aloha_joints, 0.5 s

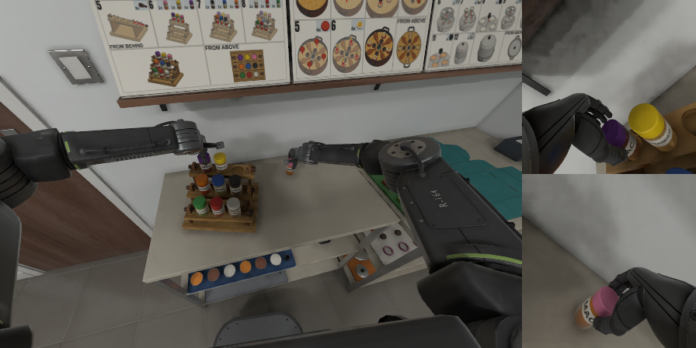R joints 86 29 -123 63 49 -26 74, 704 -220 64, 15 0 -99, 99 1 15, 38, tips 13 14 104, 18 67 106, 3 63 105, -10 58 102, -23 60 92. L joints 101 35 -110 99 49 -64 86, 622 136 214, 15 2 -99, -98 -13 -15, 52, tips 13 -7 105, 18 -72 106, 3 -71 105, -10 -71 102, -23 -75 91. Torso joints 729. Base. Camera 134 -9 619, 68 -8 -73, -11 -99 0
[1.755, 0.616, -1.922, 1.724, 0.854, -1.123, 1.502, 0.64, 0.013, -0.007, 0.105, 0.018, -0.072, 0.106, 0.003, -0.071, 0.105, -0.010, -0.071, 0.102, -0.023, -0.075, 0.091, 1.502, 0.505, -2.142, 1.097, 0.862, -0.462, 1.290, 0.48, 0.013, 0.014, 0.104, 0.018, 0.067, 0.106, 0.003, 0.063, 0.105, -0.010, 0.058, 0.102, -0.023, 0.060, 0.092, 0.729, 0.000, 0.000, 0.000]

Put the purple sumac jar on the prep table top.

[1.751, 0.622, -1.938, 1.720, 0.843, -1.104, 1.509, 0.30, 0.013, -0.014, 0.105, 0.018, -0.062, 0.106, 0.003, -0.061, 0.105, -0.010, -0.058, 0.102, -0.023, -0.060, 0.092, 1.628, 0.538, -2.130, 1.279, 0.888, -0.594, 1.301, 0.83, 0.013, -0.002, 0.104, 0.018, 0.082, 0.106, 0.003, 0.080, 0.105, -0.010, 0.079, 0.102, -0.022, 0.079, 0.090, 0.731, 0.000, 0.000, 0.000]
